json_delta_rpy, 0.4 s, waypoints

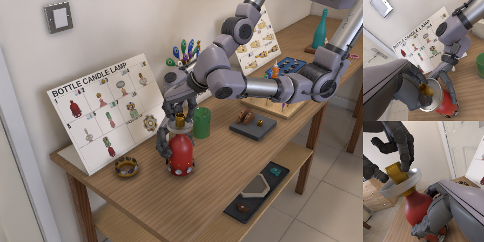R 561 91 90, -22 84 -50, 97 26 0, 73, tips 15 4 125, 25 91 126, 5 92 126, -15 90 122, -37 88 109. L 559 93 207, 0 0 -100, -70 71 0, 28, tips 15 -23 125, 22 -66 125, 5 -66 125, -11 -40 65, -27 -37 59. Base. Camera 851 900 742, -29 -79 -54, -94 35 -1

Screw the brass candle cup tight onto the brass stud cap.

{"right": {"position": {"x": -0.4, "y": -0.1, "z": -0.1}, "rotation": {"roll": 0.0, "pitch": 0.2, "yaw": 0.0}, "grip": 0.61, "thumb": {"thumb_x": 2.0, "thumb_y": 29.3, "thumb_z": -2.8}, "index": {"index_x": 0.0, "index_y": -16.0, "index_z": 0.8}, "middle": {"middle_x": -1.0, "middle_y": -10.0, "middle_z": -1.0}, "ring": {"ring_x": -1.0, "ring_y": -4.4, "ring_z": 0.2}, "little": {"little_x": -0.2, "little_y": 0.0, "little_z": 0.0}}, "left": {"position": {"x": 0.3, "y": -0.3, "z": -0.6}, "rotation": {"roll": 0.4, "pitch": -0.4, "yaw": -13.7}, "grip": 0.06, "thumb": {"thumb_x": 1.5, "thumb_y": -21.5, "thumb_z": -5.9}, "index": {"index_x": -0.6, "index_y": 8.7, "index_z": -2.7}, "middle": {"middle_x": 0.0, "middle_y": 8.0, "middle_z": -3.5}, "ring": {"ring_x": 0.0, "ring_y": -0.6, "ring_z": -1.8}, "little": {"little_x": 0.0, "little_y": -0.5, "little_z": -2.0}}}
